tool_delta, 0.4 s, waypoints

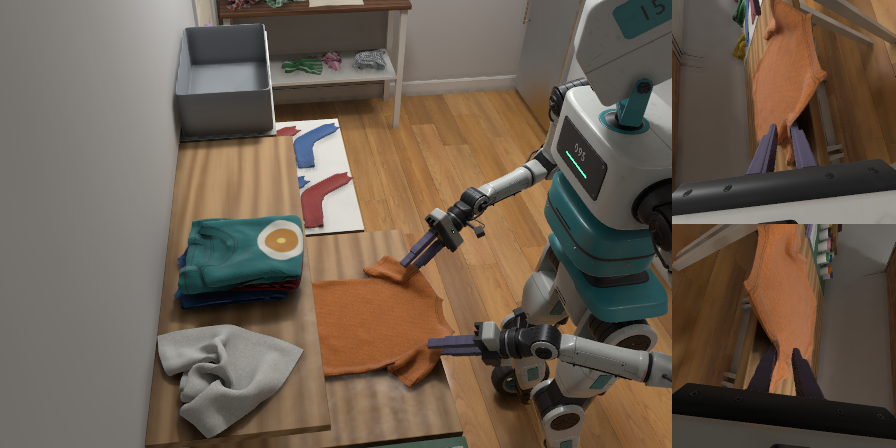R 200 1196 1190, -71 46 -53, -50 -86 -8, 29. L 242 1197 920, -83 46 30, 50 86 7, 23. Base. Camera 2006, 0 66 75, 100 0 0

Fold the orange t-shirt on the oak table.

R492485434508500509500 L496515437489503506504 B500500500
